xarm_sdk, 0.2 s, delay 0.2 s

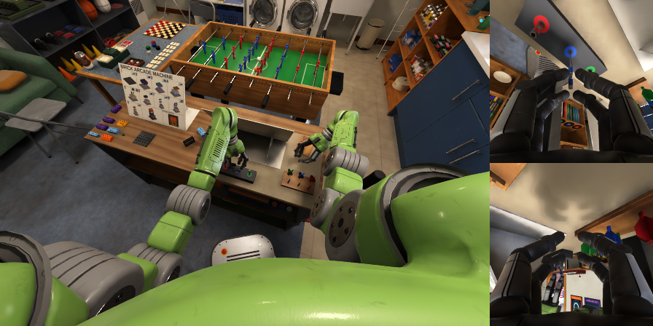R 476 -359 844, -17 63 -76, -97 -26 0, 17, tips 18 -17 147, 18 17 147, -18 17 146, -18 -17 146. L 461 -39 881, -25 -12 -96, 28 -96 4, 6, tips 18 12 146, 18 -10 145, -18 -9 146, -18 10 146. Base. Camera 100 -13 1548, 49 -8 -87, -16 -99 0
right.set_servo_cartesian([476.2, -359.1, 844.0, 179.9, 40.7, -75.0])
right.set_gripper_position(118)
right.move_thumb(18.4, -16.6, 146.6)
right.move_index(18.4, 16.9, 146.8)
right.move_middle(-18.4, 17.3, 146.3)
right.move_ring(-18.4, -17.2, 146.4)
left.set_servo_cartesian([461.3, -39.5, 880.8, 177.4, 15.8, 15.4])
left.set_gripper_position(44)
left.move_thumb(18.4, 12.2, 146.2)
left.move_index(18.4, -10.3, 145.4)
left.move_middle(-18.4, -9.5, 145.7)
left.move_ring(-18.4, 10.4, 146.0)
base.move(0.0, 0.0, 0.0)

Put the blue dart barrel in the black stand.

right.set_servo_cartesian([476.2, -359.0, 844.1, 179.9, 40.7, -75.0])
right.set_gripper_position(116)
right.move_thumb(18.4, -16.7, 146.6)
right.move_index(18.4, 16.4, 146.7)
right.move_middle(-18.4, 16.9, 146.3)
right.move_ring(-18.4, -17.1, 146.5)
left.set_servo_cartesian([461.1, -39.4, 880.8, 177.4, 15.8, 15.4])
left.set_gripper_position(150)
left.move_thumb(18.4, 18.5, 146.6)
left.move_index(18.4, -18.4, 146.8)
left.move_middle(-18.4, -18.2, 146.9)
left.move_ring(-18.4, 19.2, 146.8)
base.move(0.1, 0.1, 0.0)
